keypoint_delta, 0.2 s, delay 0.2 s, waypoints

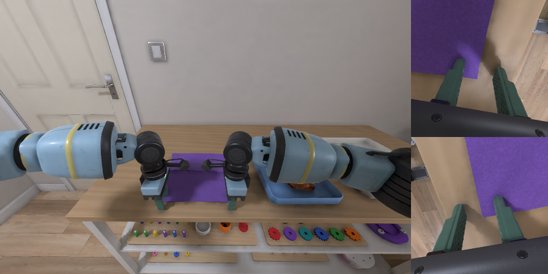R 82 419 275, -2 100 -4, 0 4 100, 36. L -141 419 276, 2 100 -5, -1 -4 -100, 36. Base. Head 0 32. Camera 1195, 0 53 85, 100 0 0

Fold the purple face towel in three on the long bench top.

R501502474501500503501500494 L500502474500500503500500494 B501500500 E500502
